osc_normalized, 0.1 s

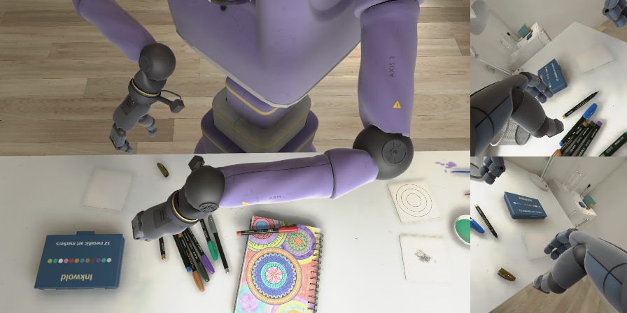R 456 10 872, -4 1 -100, 97 -24 -4, 46, tips 17 10 106, 26 71 107, 7 71 107. L 555 213 871, -1 0 -100, -85 53 1, 46, tips 16 -9 106, 26 -71 106, 7 -71 106. Camera 630 484 1588, -36 -34 -87, -70 72 0

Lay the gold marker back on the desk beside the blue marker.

[0.000, 0.000, 0.000, 0.000, 0.000, 0.000, -0.21, 0.000, 0.000, 0.000, 0.000, 0.000, 0.000, 0.000, 0.000, 0.000, 0.000, 0.000, 0.000, 0.010, 0.005, 0.000, -0.21, 0.000, 0.000, 0.000, 0.000, 0.000, 0.000, 0.000, 0.000, 0.000]
